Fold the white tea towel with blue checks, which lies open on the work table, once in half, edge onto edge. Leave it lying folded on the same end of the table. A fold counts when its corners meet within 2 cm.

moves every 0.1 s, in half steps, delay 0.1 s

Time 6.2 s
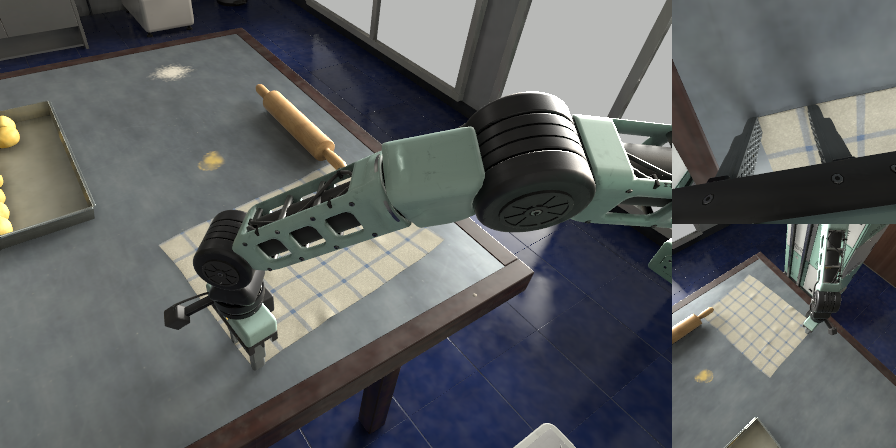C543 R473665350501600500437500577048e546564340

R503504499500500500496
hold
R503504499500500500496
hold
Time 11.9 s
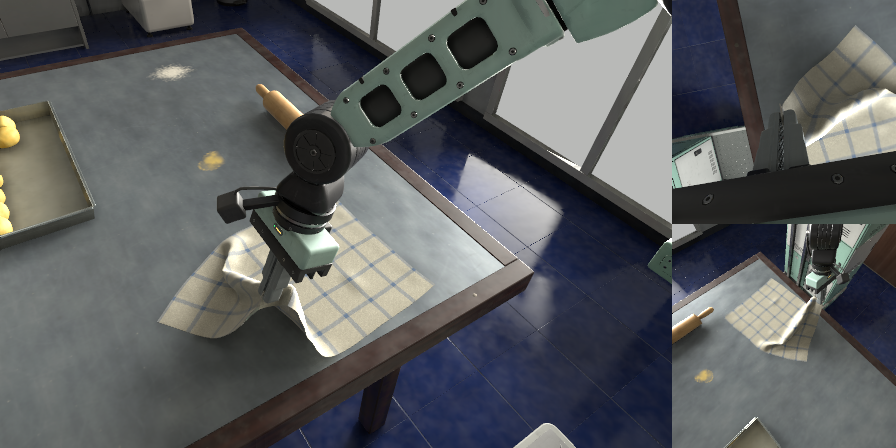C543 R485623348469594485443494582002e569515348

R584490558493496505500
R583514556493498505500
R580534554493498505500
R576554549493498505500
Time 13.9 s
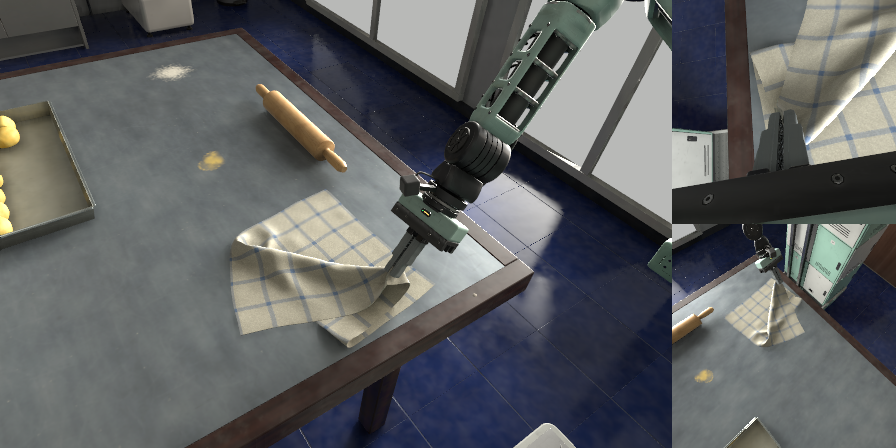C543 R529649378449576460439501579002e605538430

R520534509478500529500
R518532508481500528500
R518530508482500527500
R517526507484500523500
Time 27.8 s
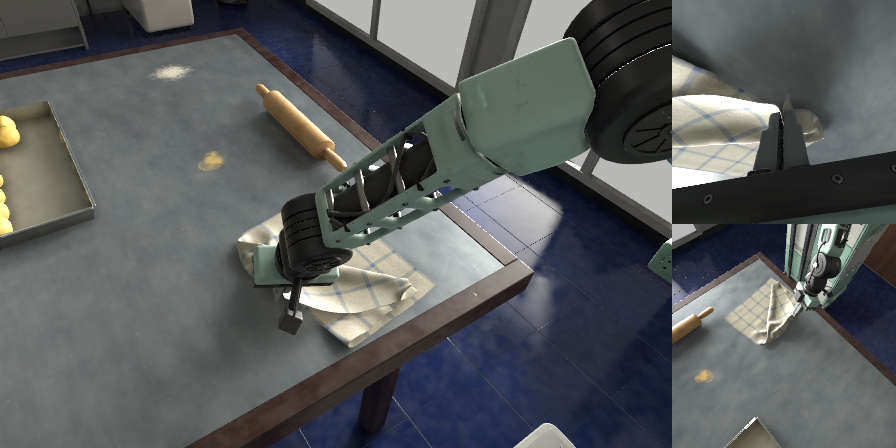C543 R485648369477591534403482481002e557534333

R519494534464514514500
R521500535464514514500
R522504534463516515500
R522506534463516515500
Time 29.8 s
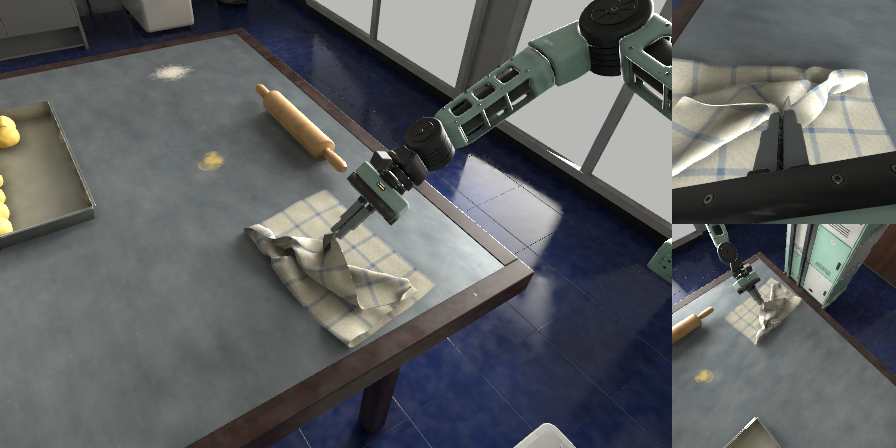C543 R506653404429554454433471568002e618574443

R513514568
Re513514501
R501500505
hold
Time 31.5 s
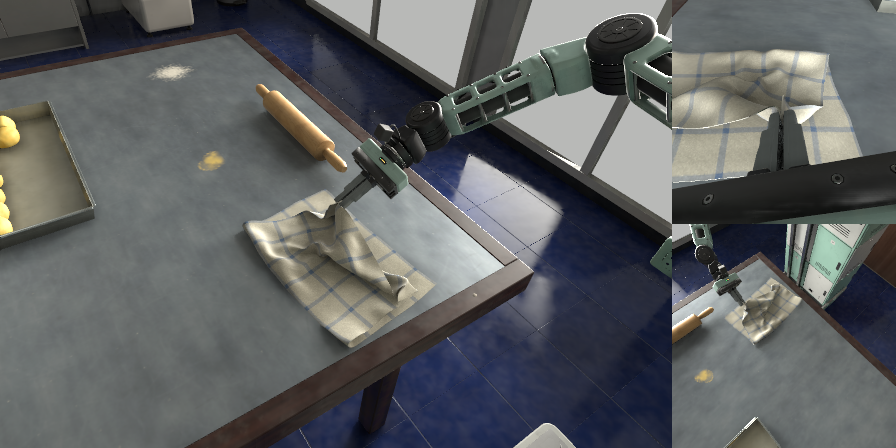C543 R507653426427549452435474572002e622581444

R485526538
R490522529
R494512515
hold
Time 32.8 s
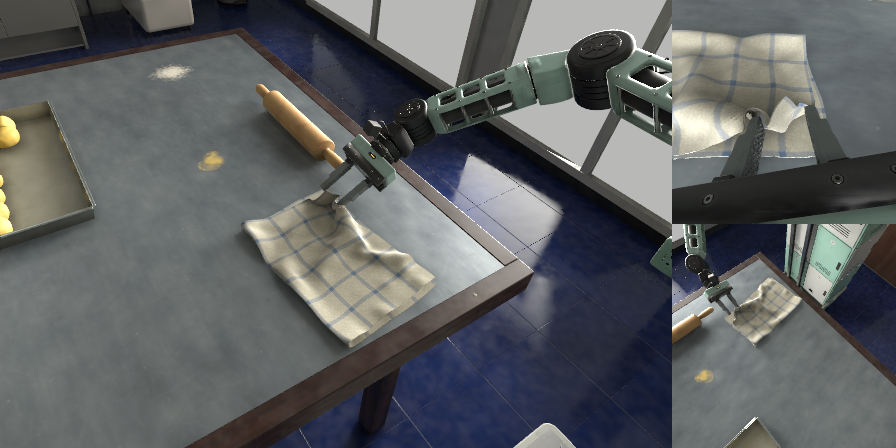C543 R503658436427549452436474572042e617587443

hold
R498498499
R496496502
R495496504
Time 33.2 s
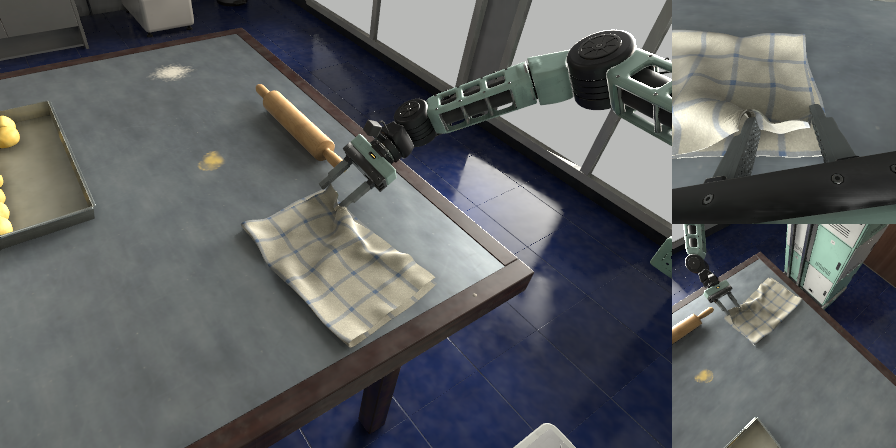C543 R503658436427549452436474572051e617587443

R494496506
R497490505
R508474510
R518454513502500497500
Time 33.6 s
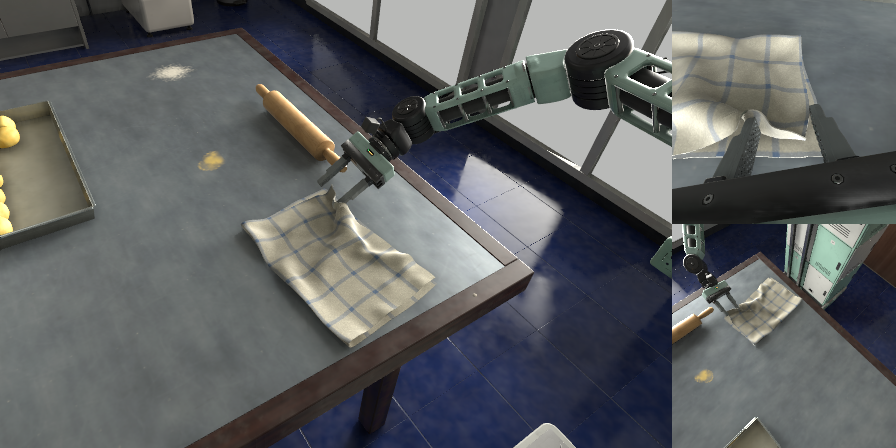C543 R502657437427549452436474572051e616587443

R522440513505502487500
R517434507507506476500
R507432500509508468500
R500434496511508465500
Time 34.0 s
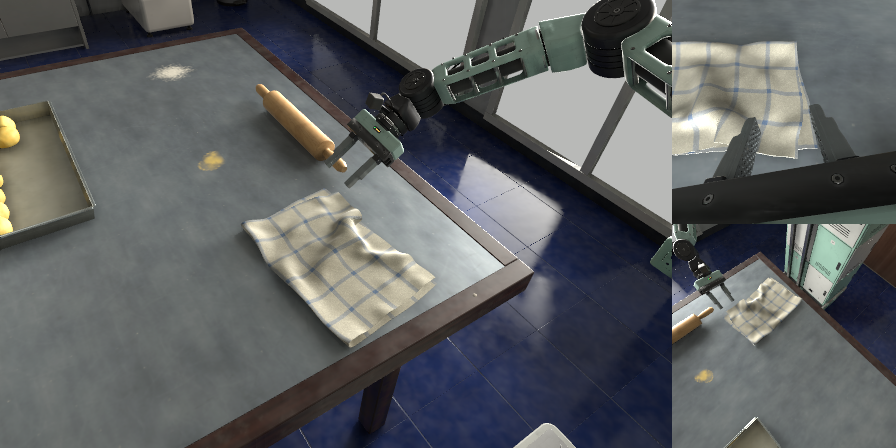C543 R506646440432558456435479573051e617572443

R499434490512506463500
R504434486512506460500
R510434483512508460500
R516436481511508462500e454402436
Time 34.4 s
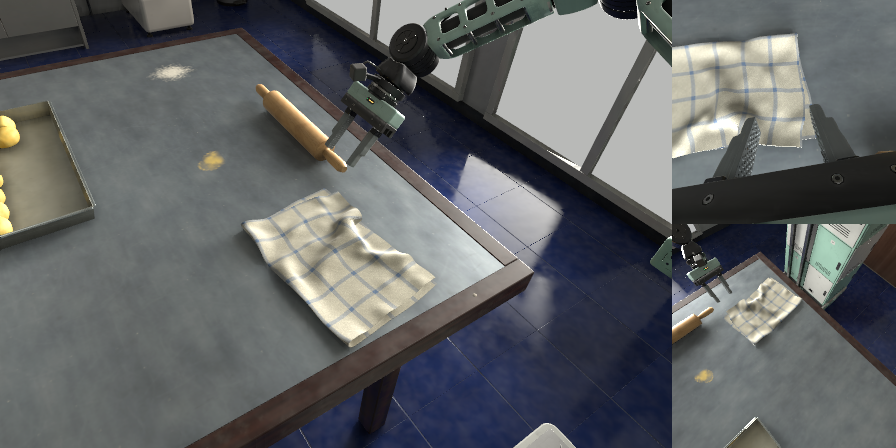C543 R506633438447577465435490575051e607546435

R520440482512508463500e461416436
R518448485510506467500e465434440
R511466490507504481500
R505488496
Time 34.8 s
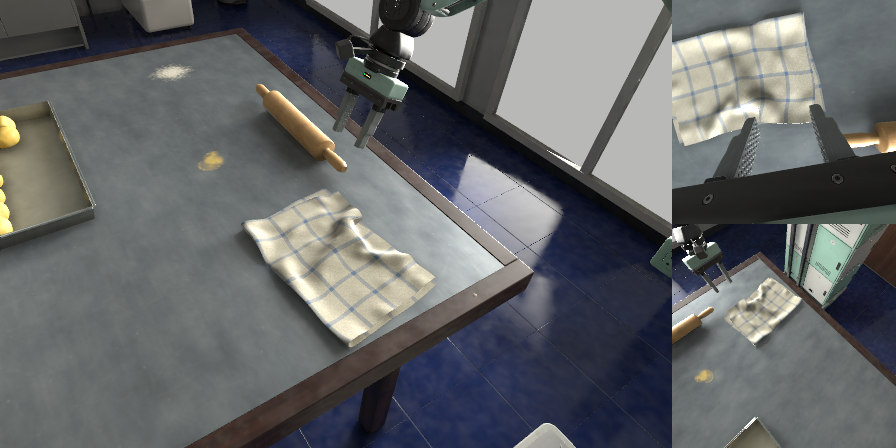C543 R510621435466590473437499578051e599528422

R504498498501500498500
hold
R499498497500500500496
R496520502502500497500
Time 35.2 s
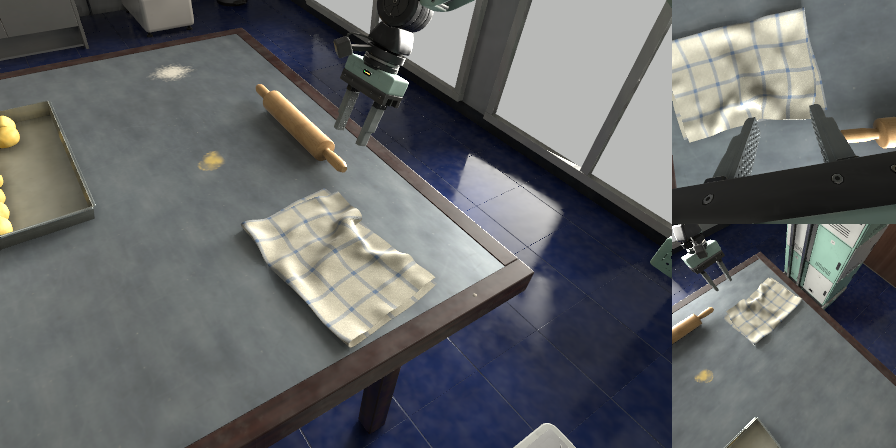C543 R510621435467591474437499578051e598526420

R493550508504498493500
R491578511508498491500e460554505
R490590517509500489496
R490598517510500487500
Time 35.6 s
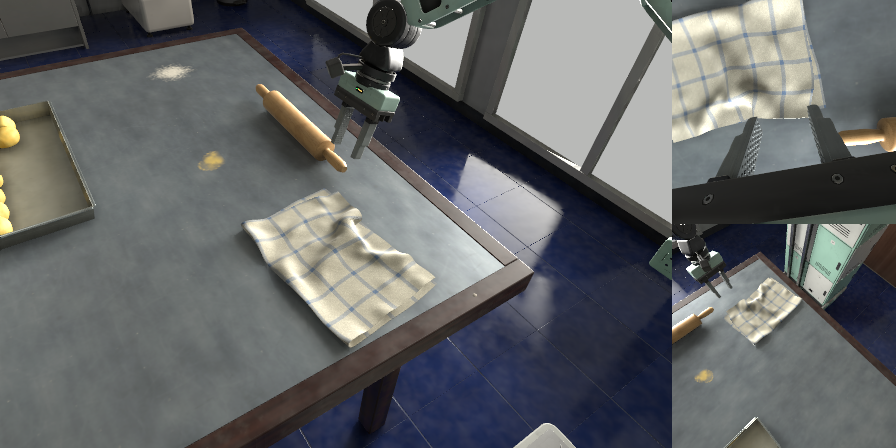C543 R509632437472593477437500578044e593532420

R491596516510500487496
R494592510511500490500
R496580507507500492496
R498564503505500496500
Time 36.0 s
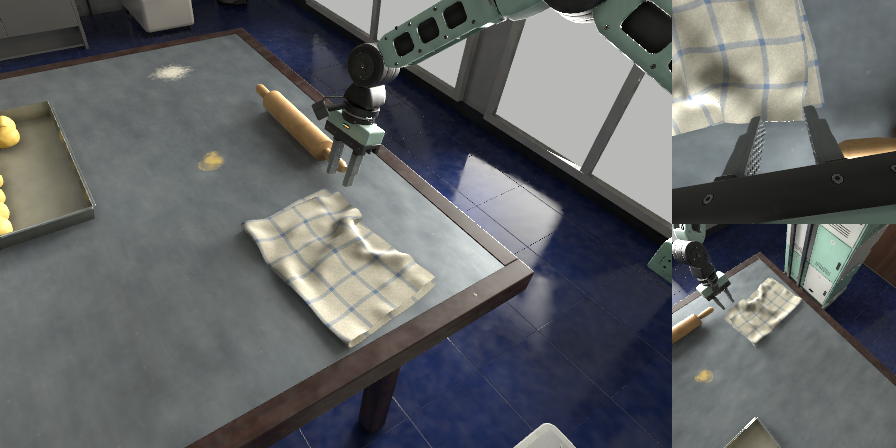C543 R507651440479596482437500578036e583545420

R499550502503500499496
R500528500
R501512498500500500496
hold
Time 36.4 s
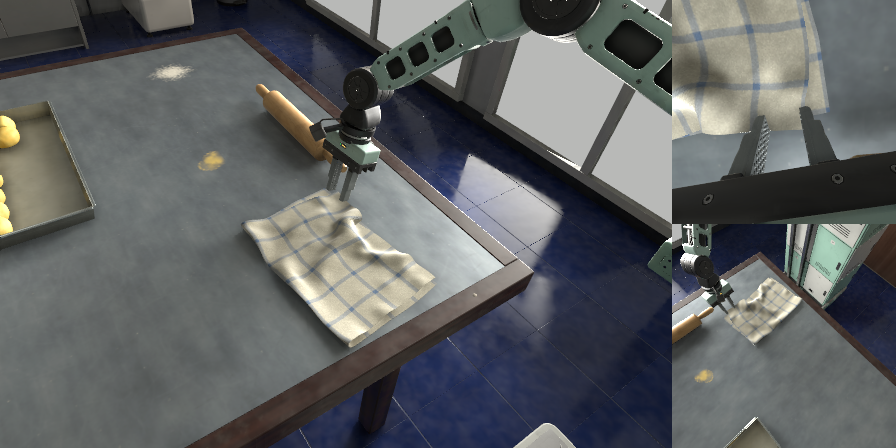C543 R507661441480597484437500577028e580552420

R501498498500500500496
hold
R501498498500500500496
hold
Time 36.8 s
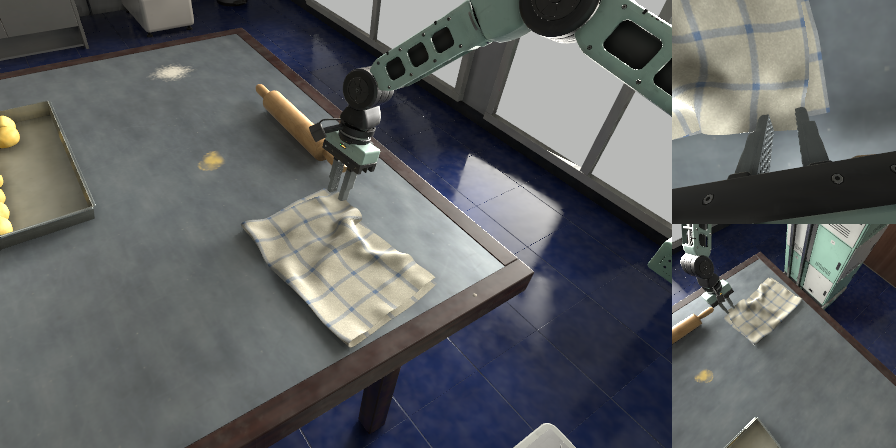C543 R507661441480597483437500577020e580553420

R499498497500500500496
hold
R501498498500500500496
R501498498502500501484
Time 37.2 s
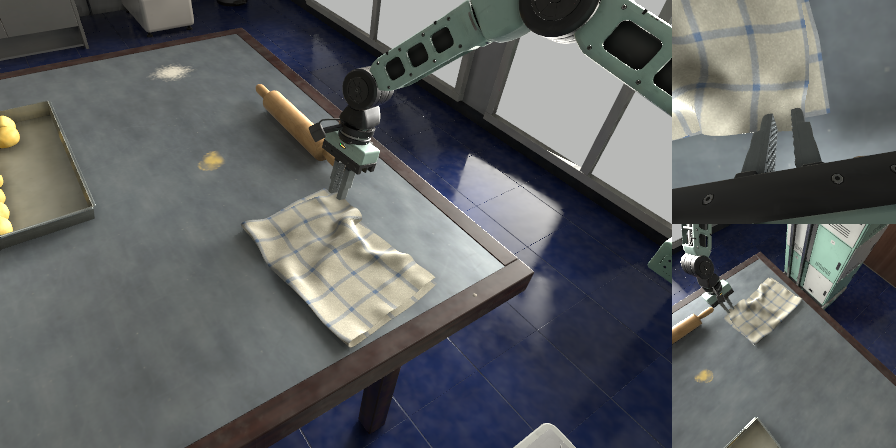C543 R507661441480597483437501577012e580553420

R500502500
R500504500500500500500
R501508498
R501508498
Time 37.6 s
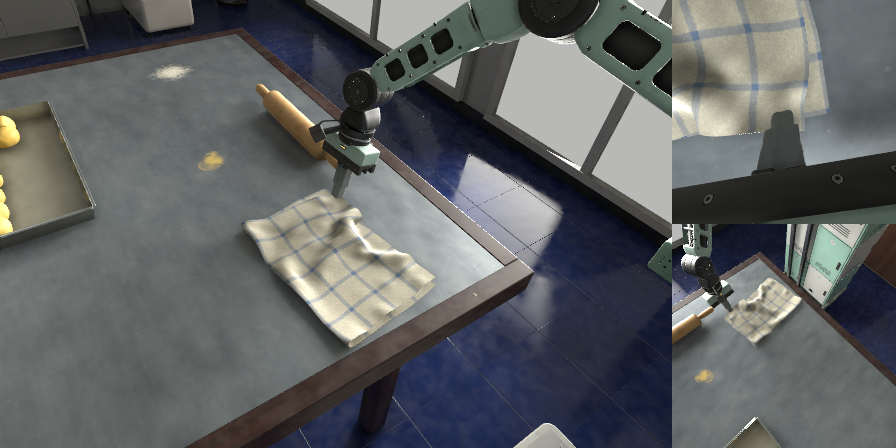C543 R507662441480597483437500577000e580553420

R501510498
R500510500
R501510498
R501508498
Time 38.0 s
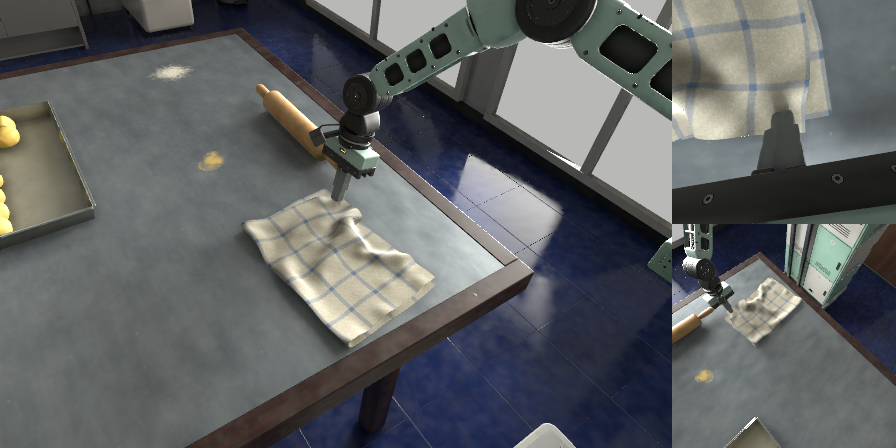C543 R507664441480597483437500577000e579555421

R501508498
R501498498
hold
hold
hold
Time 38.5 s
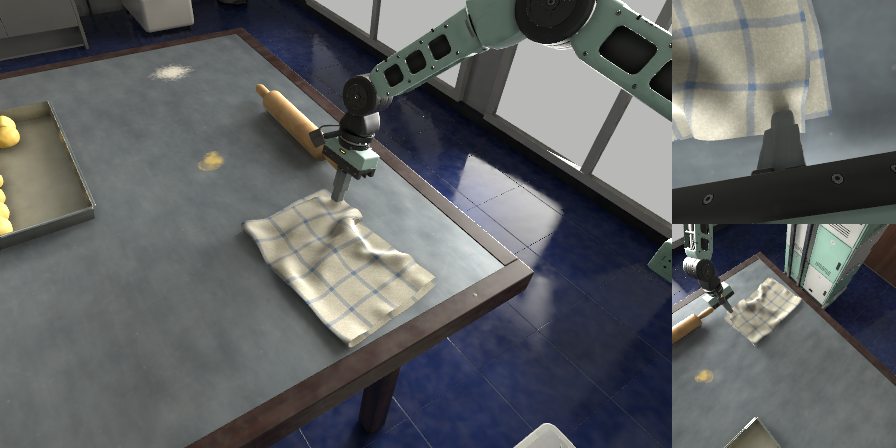C543 R507664441480597483437500577000e579555421

hold
hold
R501500498
hold
R501502498
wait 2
R497500501
R494500506
R489502510
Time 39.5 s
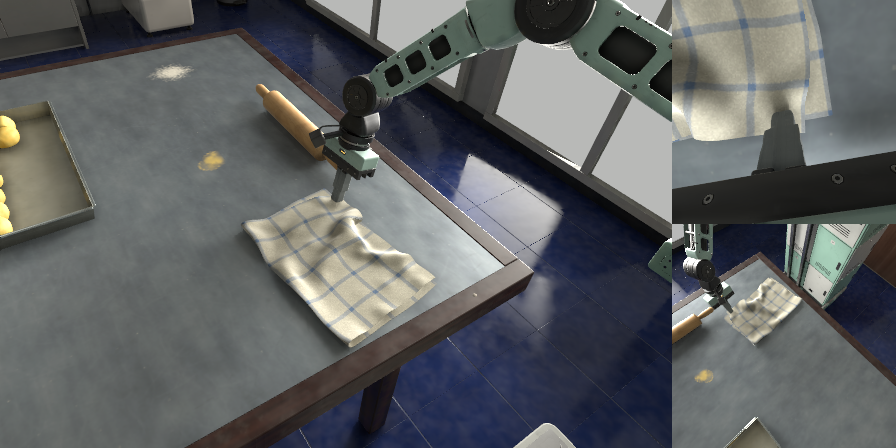C543 R507664441480597483437500577000e579556421

R487502514
R487500514
R487500514
R487500514
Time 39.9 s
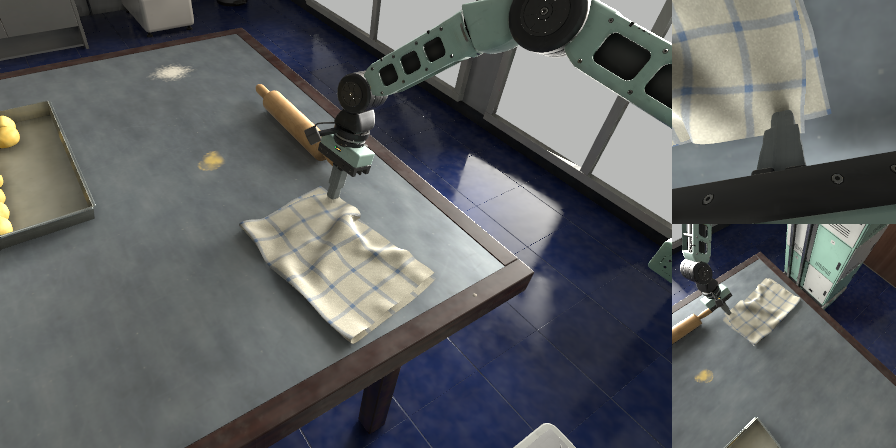C543 R504664444480597483437501577000e578559421

R487500514
R489500510
R491500507
hold
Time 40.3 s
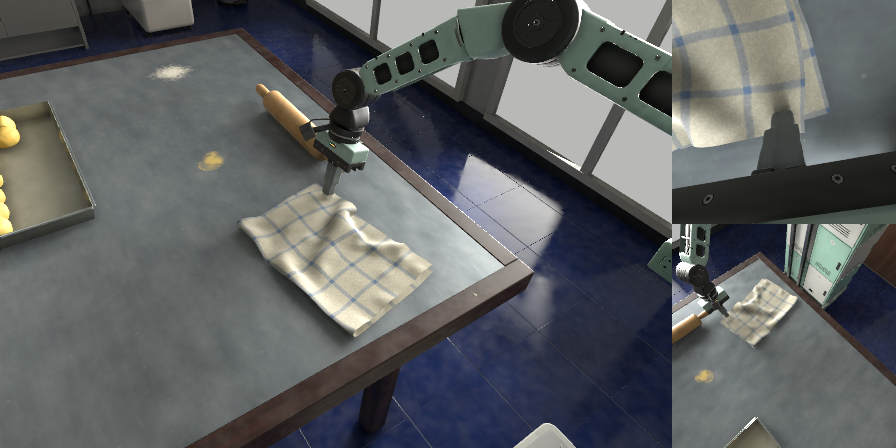C543 R502664446480597483437501577000e576562420

R497500501
hold
hold
hold
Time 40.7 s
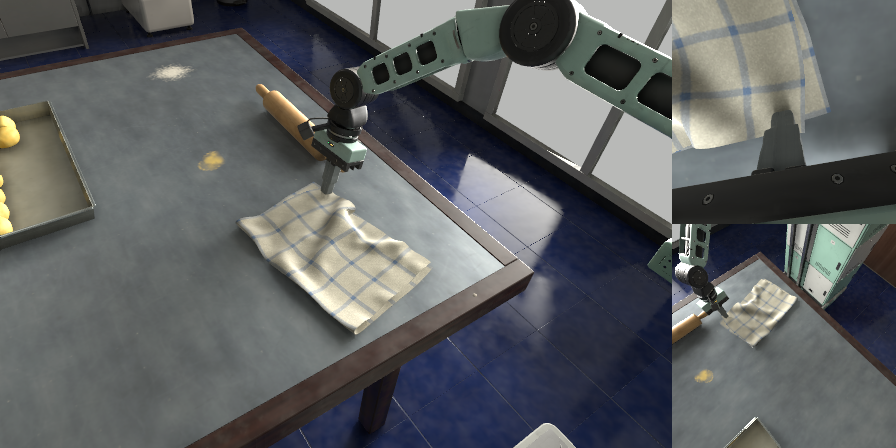C543 R501664447480597483437500577000e576563420

R501480498
R503458495
R513438482502496501500
R526440467500492500500
R542460448500490500500
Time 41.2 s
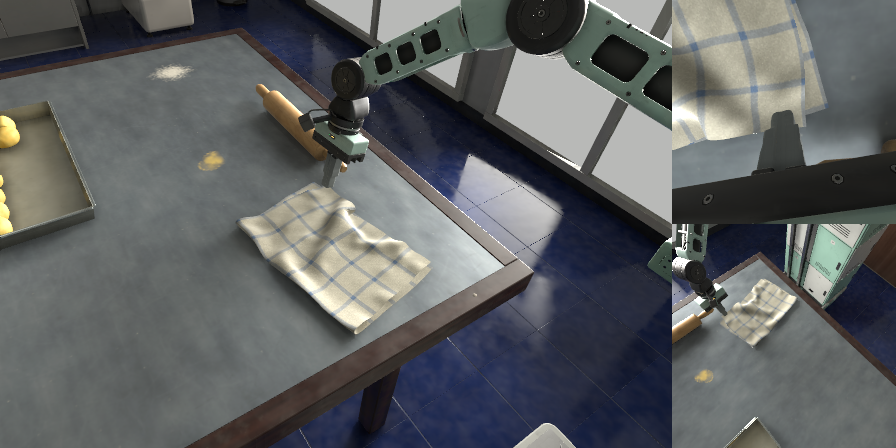C543 R502658446480597484436500577000e577557420

R551488437500492500500
R548500438500492500500
R537502452500494500500e521468500
R521500473500496500500
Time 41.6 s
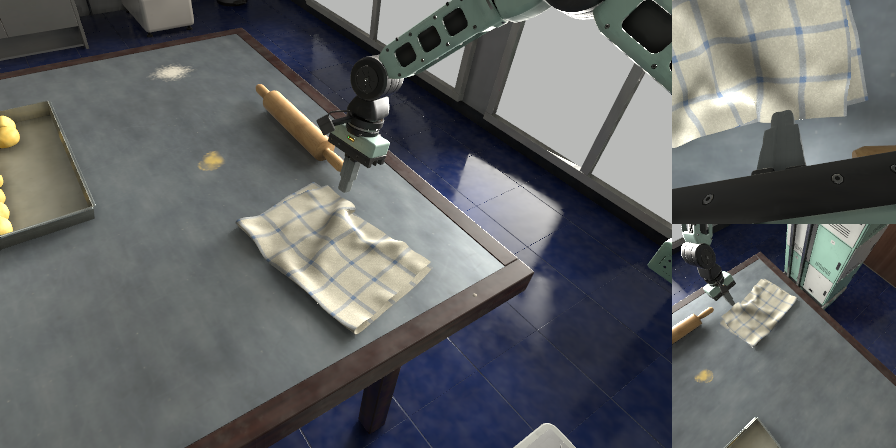C543 R511653435481597483432500573000e583542418

R509500489
hold
hold
hold
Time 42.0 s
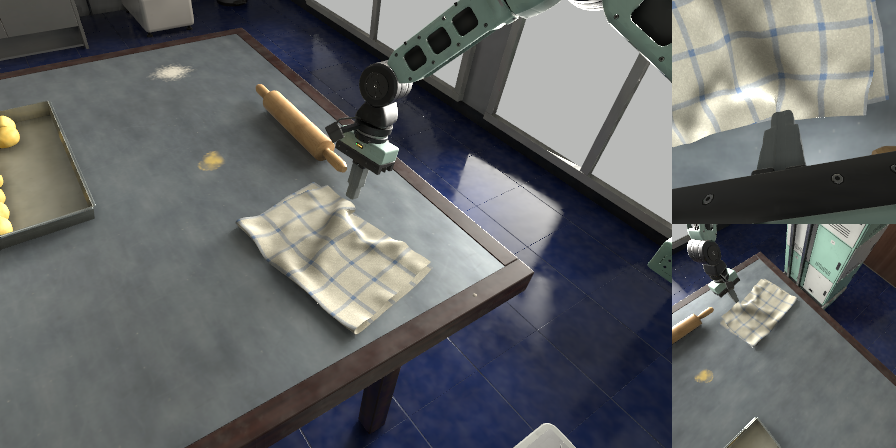C543 R514654431481597482430500572000e585540419

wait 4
R494496506496508507540
R487494514491514511540
R487500518487518514540
R486506513488520516540
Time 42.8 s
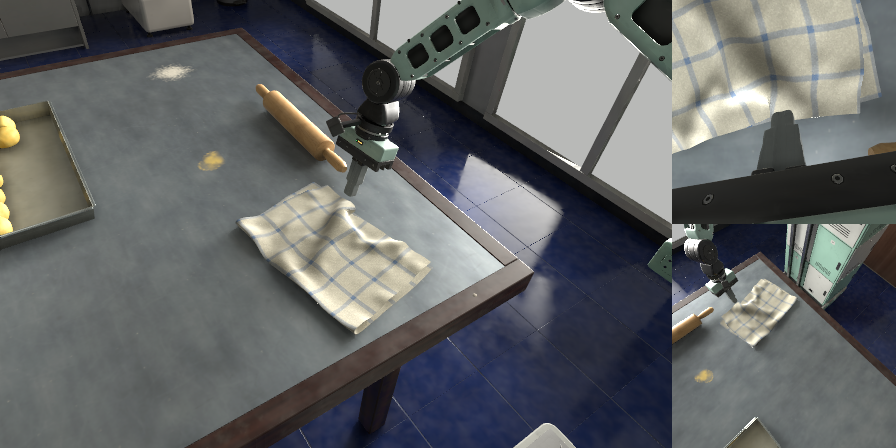C543 R512653433476595480435500576013e586541421

R492514509489518515540
R495516501491514511540
R498524499494508506514
R499526497
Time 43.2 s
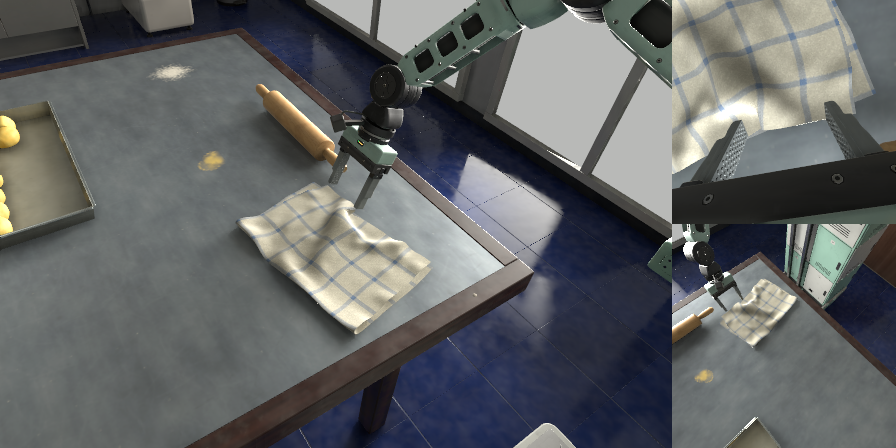C543 R511656435465591476444500583081e591546426

R502528497
R501524498
R501514498
hold
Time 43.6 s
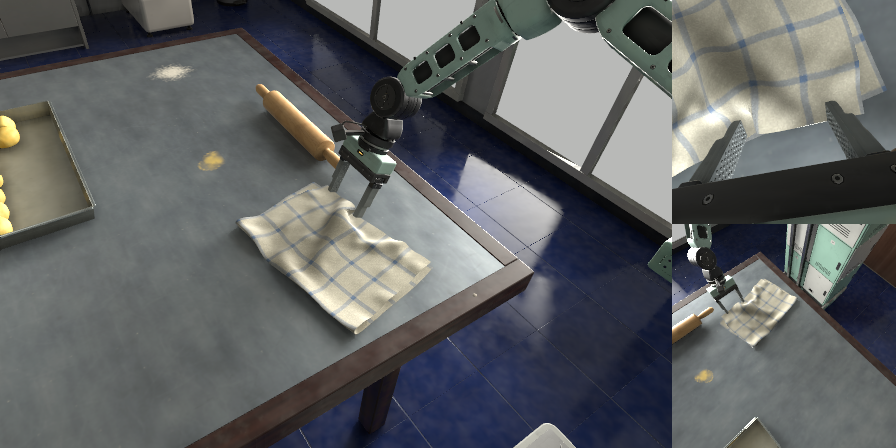C543 R511662435465590476444500583081e590550427

hold
R501498498
R501502498
R500506500
R498508499
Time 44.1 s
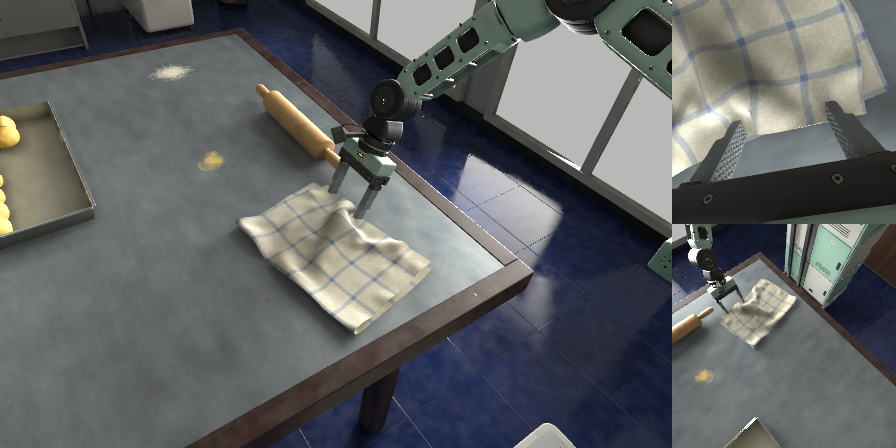C543 R511663435465590476444500583081e590551427

R499508497
R501508498
R501510498
R501498498
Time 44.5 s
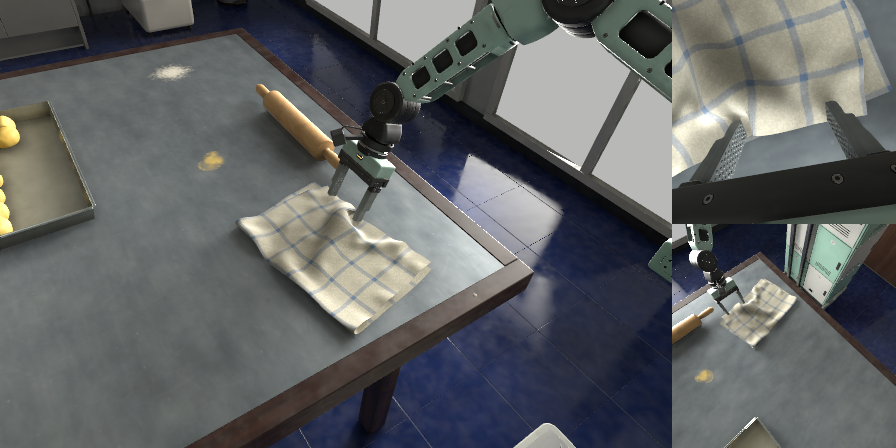C543 R511664435465590476444500583082e590552428

hold
hold
hold
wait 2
R501502498
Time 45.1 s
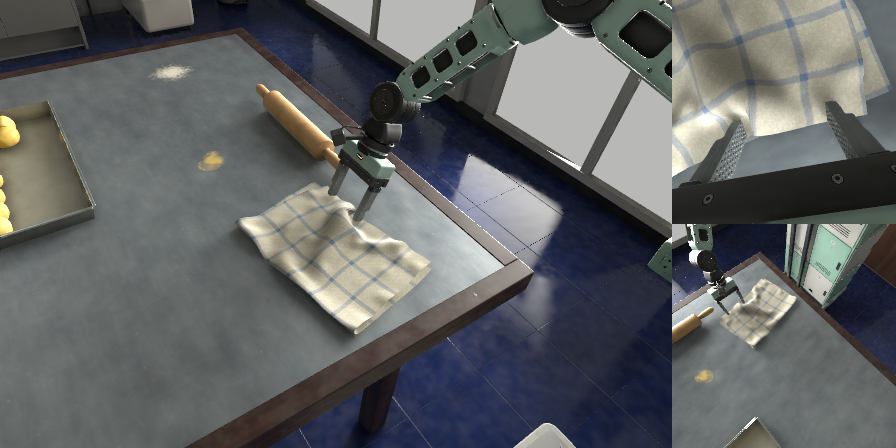C543 R511664435465590476444500583081e590552428

R501504498
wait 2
R490504508500494500528
R484504516501492498500
R486504515
R494504506502498501500
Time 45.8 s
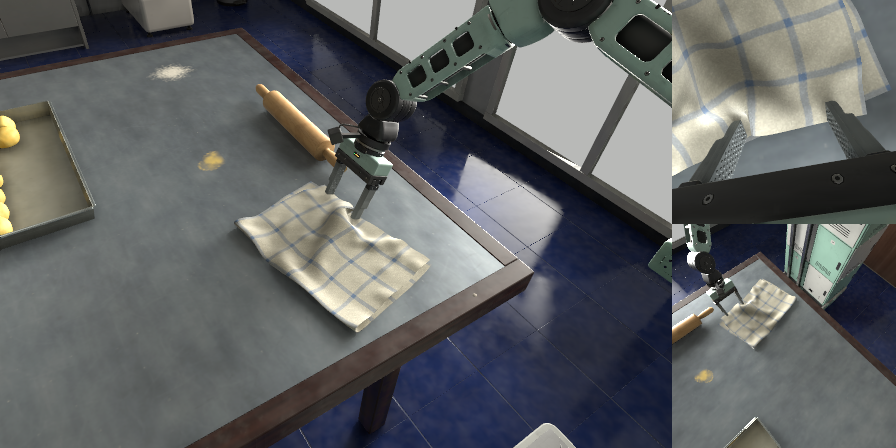C543 R509664437466590475442501581081e589555428

hold
hold
hold
hold
R504488498
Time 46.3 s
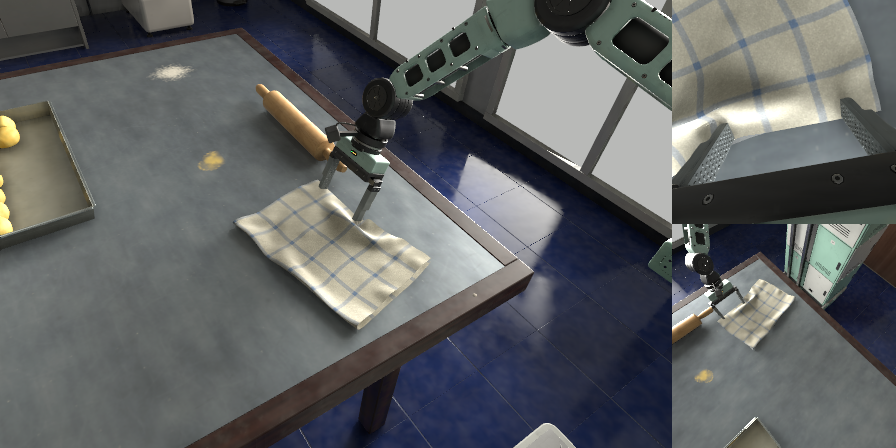C543 R508664438466590475441500581109e588555428

R505472499
R506452501501500498500
R507440500502500497500
R512426500506500494500
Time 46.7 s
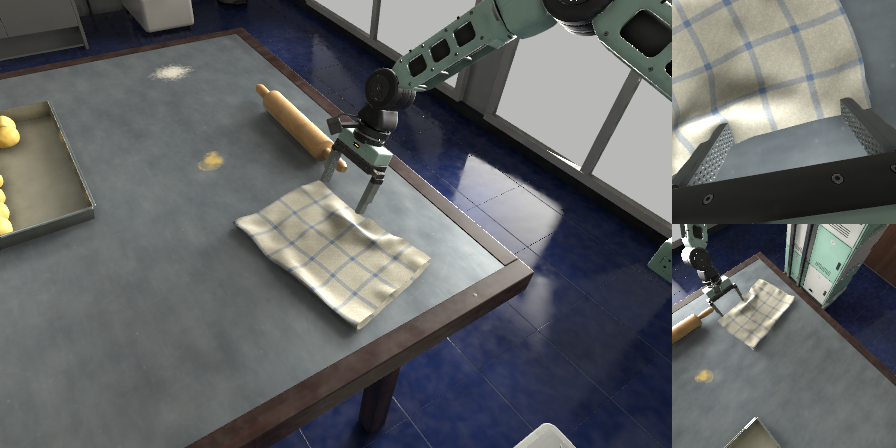C543 R509658438466591475441501581109e589551427

R518416497509502489500
R522408494511502485500
R524410491509502484500e505422456
R526412495509502484500e509428457
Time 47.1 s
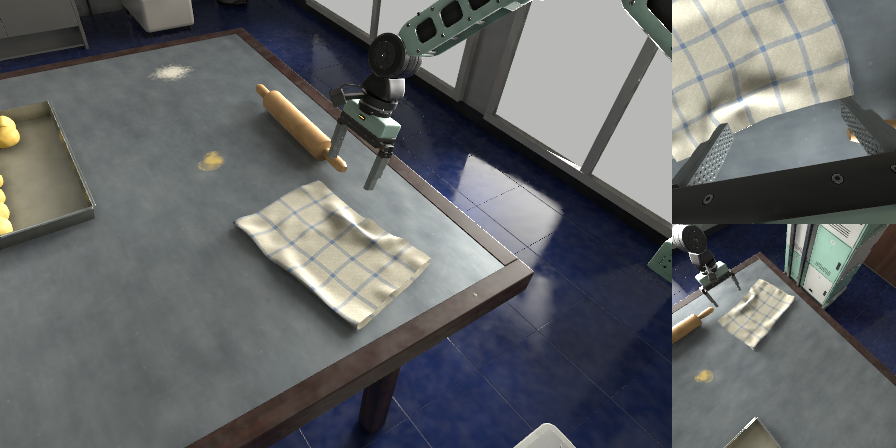C543 R513641437473594481442500582109e590536420

R526416495511502485500e509434457
R523424493510502487500
R520438493506502490500
R510464494
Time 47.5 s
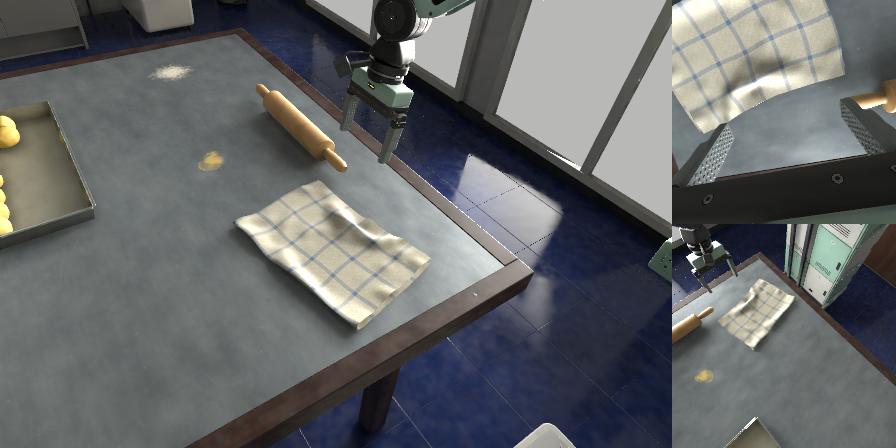C543 R518625437481597488444500583109e592522412

hold
R501498498501500498500
hold
hold
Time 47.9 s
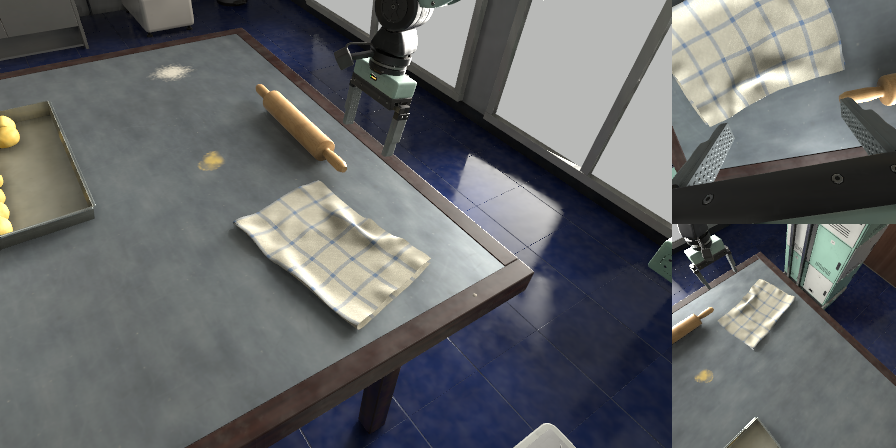C543 R519622436483598488444500583109e593520409

hold
hold
hold
hold
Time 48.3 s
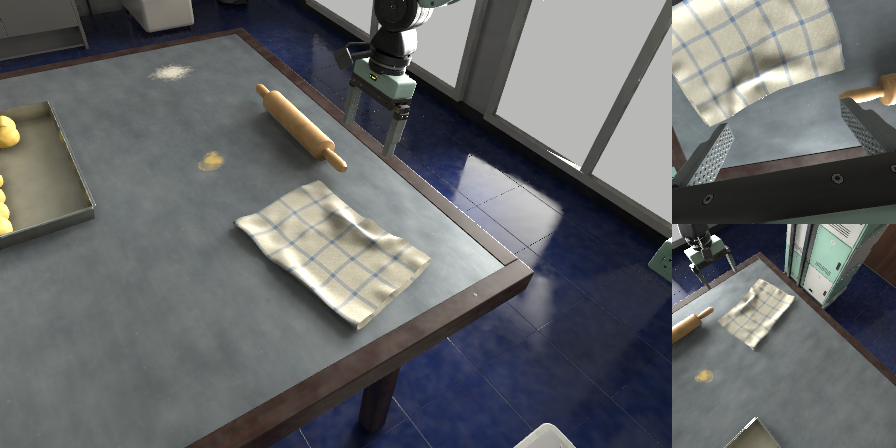C543 R519622436484598489444500583109e592520409

hold
hold
hold
hold
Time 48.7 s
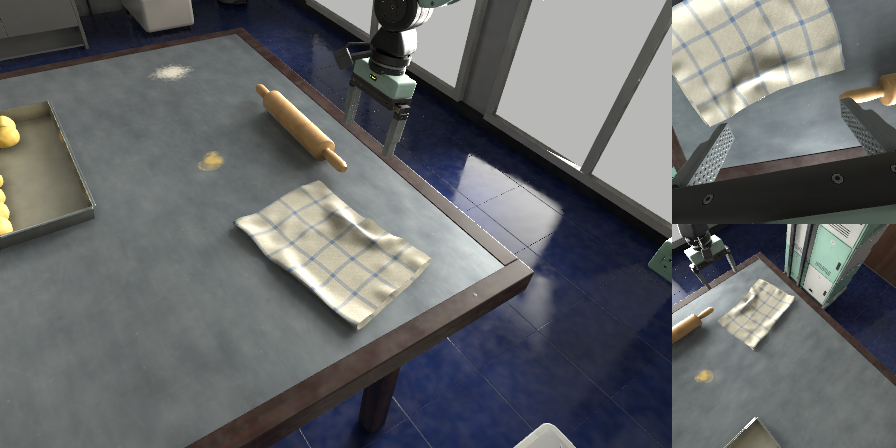C543 R519622436484598489444500583109e592520409

done
